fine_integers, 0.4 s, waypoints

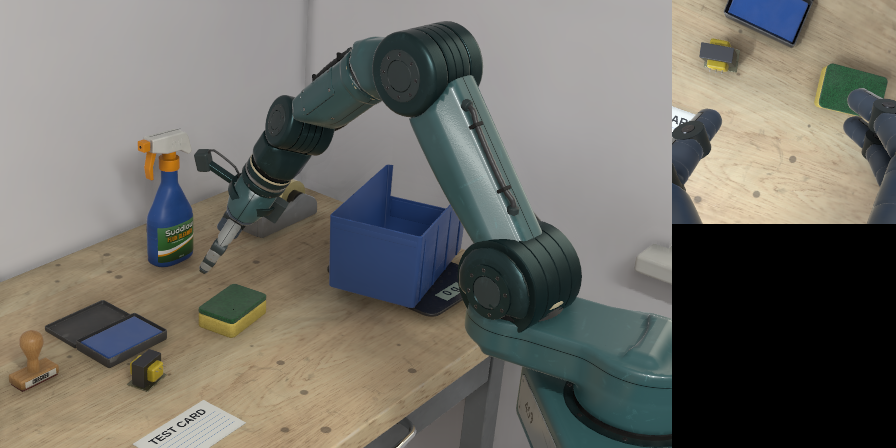R 486 -412 189, 43 -28 -86, -33 -93 14, 75, tips 0 -45 122, 10 44 123, -10 44 123. Camera 488 902 862, -11 -89 -44, -99 9 5
48600,-41250,18859,28012,-4322,7052,7463,0,-4542,12190,967,4363,12319,-967,4358,12337

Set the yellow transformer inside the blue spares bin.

58009,-37259,9636,27978,-7905,7519,7493,0,-4533,12194,967,4397,12316,-967,4391,12334
